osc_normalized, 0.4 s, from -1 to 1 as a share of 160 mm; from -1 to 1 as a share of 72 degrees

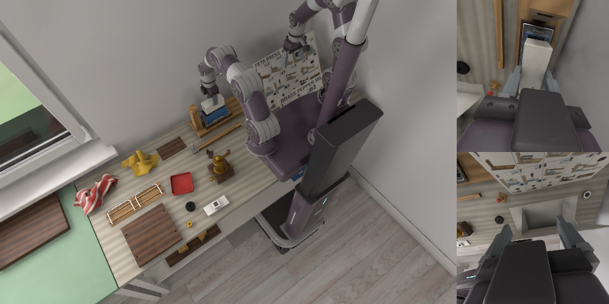R 352 -219 350, 0 0 -100, 0 -100 0, 94. L 519 158 175, 0 1 -100, 100 -1 0, 48. Base. Camera -404 583 1345, 45 -23 -86, -56 -82 -7

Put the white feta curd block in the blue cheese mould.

[0.000, 0.000, 0.000, 0.000, 0.000, 0.000, -1.00, 0.002, 0.004, -0.011, 0.000, 0.000, 0.000, 0.09, 0.000, 0.000, 0.000]
